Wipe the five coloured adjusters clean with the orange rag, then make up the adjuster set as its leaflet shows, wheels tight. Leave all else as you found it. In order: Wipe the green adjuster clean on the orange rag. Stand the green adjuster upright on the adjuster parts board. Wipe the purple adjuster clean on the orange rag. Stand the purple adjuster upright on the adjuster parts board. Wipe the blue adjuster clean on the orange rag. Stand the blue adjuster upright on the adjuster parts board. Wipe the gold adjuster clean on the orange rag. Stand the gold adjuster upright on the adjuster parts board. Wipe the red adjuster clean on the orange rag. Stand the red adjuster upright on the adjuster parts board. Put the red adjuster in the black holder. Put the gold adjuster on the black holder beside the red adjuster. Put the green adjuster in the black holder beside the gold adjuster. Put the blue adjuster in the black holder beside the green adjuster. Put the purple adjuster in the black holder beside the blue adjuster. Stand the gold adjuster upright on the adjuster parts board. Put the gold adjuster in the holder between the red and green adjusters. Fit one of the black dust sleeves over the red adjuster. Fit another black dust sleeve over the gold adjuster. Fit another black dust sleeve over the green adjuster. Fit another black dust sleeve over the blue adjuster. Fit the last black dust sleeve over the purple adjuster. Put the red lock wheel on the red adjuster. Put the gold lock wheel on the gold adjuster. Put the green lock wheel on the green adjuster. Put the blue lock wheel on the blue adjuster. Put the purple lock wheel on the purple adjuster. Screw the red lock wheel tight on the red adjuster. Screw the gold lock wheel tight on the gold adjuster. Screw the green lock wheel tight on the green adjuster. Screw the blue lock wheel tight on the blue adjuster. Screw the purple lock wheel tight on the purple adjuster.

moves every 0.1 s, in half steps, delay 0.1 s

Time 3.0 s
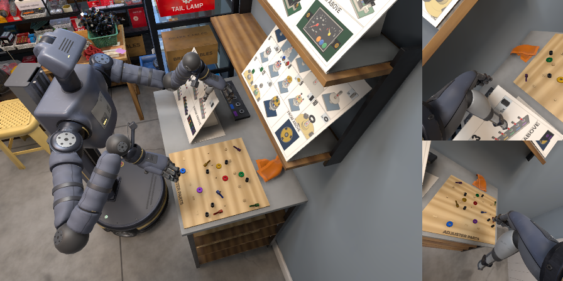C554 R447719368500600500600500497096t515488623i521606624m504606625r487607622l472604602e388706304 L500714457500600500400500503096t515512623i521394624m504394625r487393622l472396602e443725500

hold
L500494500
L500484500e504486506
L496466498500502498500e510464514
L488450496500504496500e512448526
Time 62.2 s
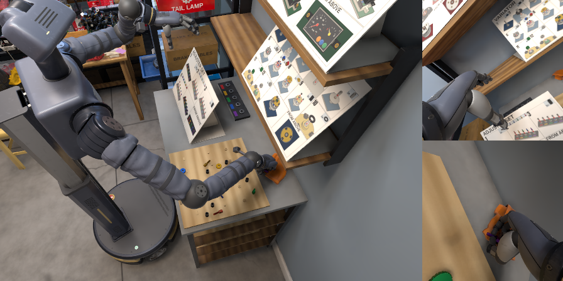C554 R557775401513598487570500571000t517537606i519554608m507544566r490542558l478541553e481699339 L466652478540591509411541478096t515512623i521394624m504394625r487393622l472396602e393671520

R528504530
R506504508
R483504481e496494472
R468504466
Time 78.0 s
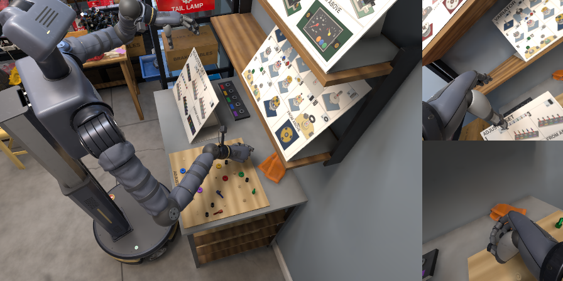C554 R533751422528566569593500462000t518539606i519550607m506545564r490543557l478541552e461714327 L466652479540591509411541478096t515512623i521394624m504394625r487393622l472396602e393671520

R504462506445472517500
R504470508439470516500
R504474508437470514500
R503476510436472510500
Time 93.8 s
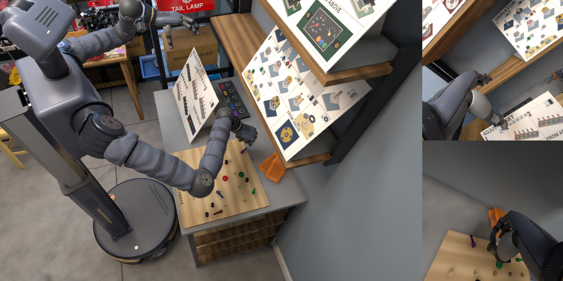C554 R533746423500600500600500501000t518539606i519550607m507544565r490542558l479541552e485696344 L466652479540591509411541478096t515512623i521394624m504394625r487393622l472396602e393671520

hold
R500498500t500503498i500498498l500500501
R500498500502502500500t500498500i499504500m500499503r500499502
R500504502504508500500t500493502i499510501m500499504r500497504l501499505
R500514504506518500500t500491501i498512501m499499508r500498507l500499504
R500526506510530499500
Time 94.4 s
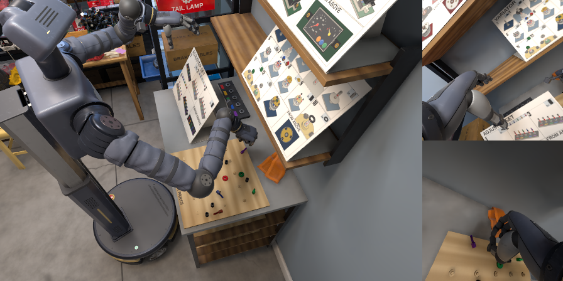C554 R533747423501600502600500497000t517536607i519557608m507543568r490540561l479540555e484697345 L466652479540591509411541478096t515512623i521394624m504394625r487393622l472396602e393671520

R500538508514542499500m500500505l500500502e488526529
R500546508516554497500r500500502e484532537
R501548510518560493500l500500502e479536545
R501544510515556491500
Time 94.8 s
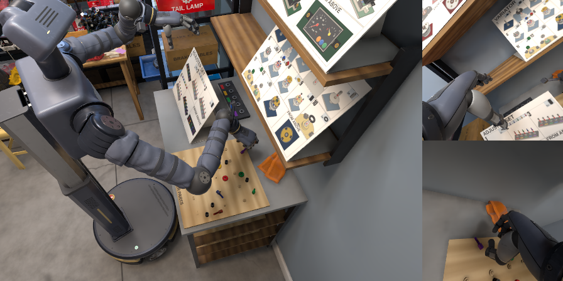C554 R534755425504599512593500464008t517531607i518563608m507543574r490540565l479540558e480703353 L466652479540591509411541478096t515512623i521394624m504394625r487393622l472396602e393671520

R500538508513550491500
R500528506510538493500l500499501
R500522504506524494500
R500514502504512496500
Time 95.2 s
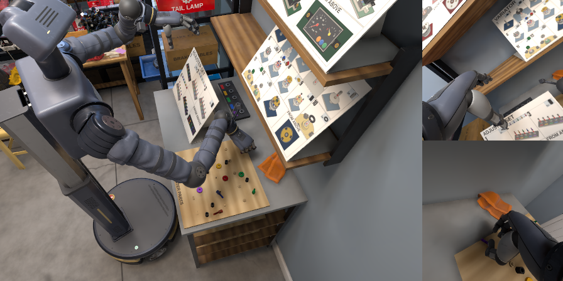C554 R534763427514597518577500436008t517530607i518563608m507543574r490540566l478539559e477708360 L466652479540591509411541478096t515512623i521394624m504394625r487393622l472396602e393671520

R500508500
Rl501500500
R500500502500500500500
hold
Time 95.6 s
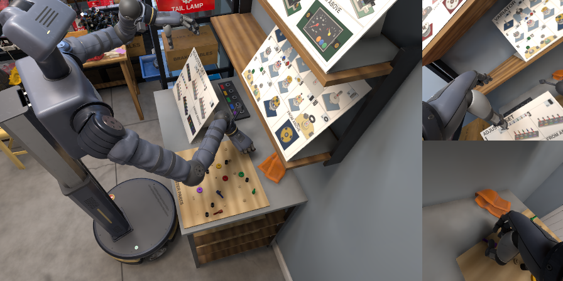C554 R534764427516597518575500433008t517530607i518563608m507543574r490540566l479539559e476709361 L466652479540591509411541478096t515512623i521394624m504394625r487393622l472396602e393671520

hold
R498506500
R498514502
R498524504
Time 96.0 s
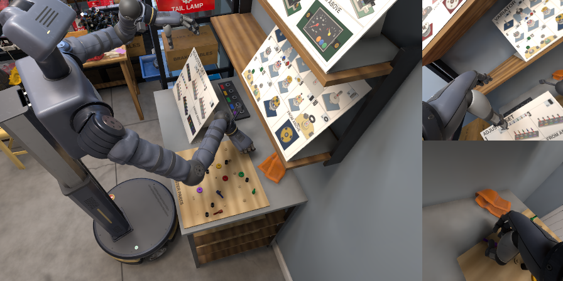C554 R534765427516597518574500433008t517530607i518563608m507543574r490540566l479539559e476709362 L466652479540591509411541478096t515512623i521394624m504394625r487393622l472396602e393671520

R498530506500502500500
R498532504
R498528502
R500518500
